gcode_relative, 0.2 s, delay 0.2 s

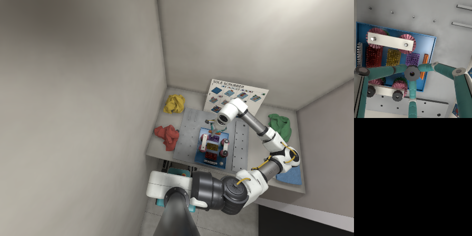R 393 -200 970, 0 0 -100, 91 -41 0, 24, tips 0 -20 198, 16 9 198, -16 9 198. Base. Camera 44 0 1912, 40 7 -92, 16 -99 -1

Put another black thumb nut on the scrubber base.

G91 G1 X-4.4 Y6.8 Z-4.2 A0.0 B0.0 C8.2 S9.4
